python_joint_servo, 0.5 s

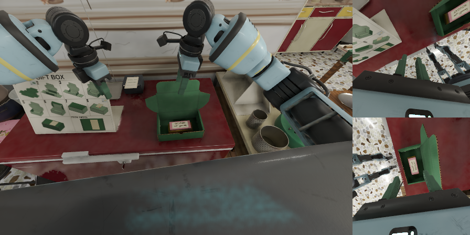R joints 84 22 -57 91 81 -106 -23, 480 -81 299, 1 20 -98, 100 -5 0, 62. L joints 100 37 -81 92 91 -99 11, 489 192 285, 0 0 -100, -71 -71 0, 24. Torso joints 513. Base. Head -8 52. Camera 93 -11 609, 61 -9 -79, -14 -99 0
right.servo_j([1.474, 0.384, -0.997, 1.584, 1.416, -1.854, -0.408])
right.gripper.move(0.062)
left.servo_j([1.738, 0.639, -1.416, 1.611, 1.588, -1.733, 0.189])
left.gripper.move(0.024)
torso.move(0.513)
base.move(0.000, 0.000, 0.000)
head.move(-0.142, 0.909)

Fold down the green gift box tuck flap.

right.servo_j([1.505, 0.283, -1.024, 1.470, 1.384, -1.835, -0.447])
left.servo_j([1.737, 0.641, -1.416, 1.612, 1.588, -1.732, 0.188])
base.move(-0.013, -0.018, -0.029)
